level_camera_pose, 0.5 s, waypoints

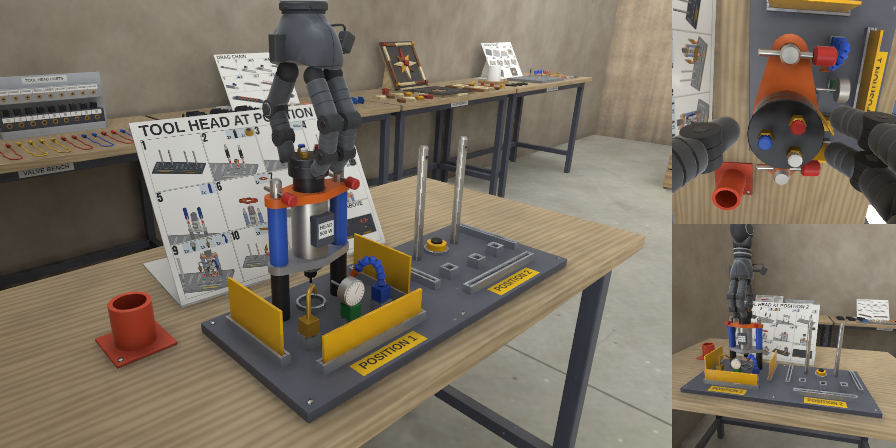R -40 165 688, 0 100 0, 66 0 -75, 66, tips 0 -45 177, 15 43 178, -15 43 178. Base. Camera 1213, 0 36 93, 100 0 0
R490541422500600500566500425066t500500500i500500500m500500500 B500500500

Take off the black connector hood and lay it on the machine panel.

R490541422500600500566500425041t500512500i500488500m500488500
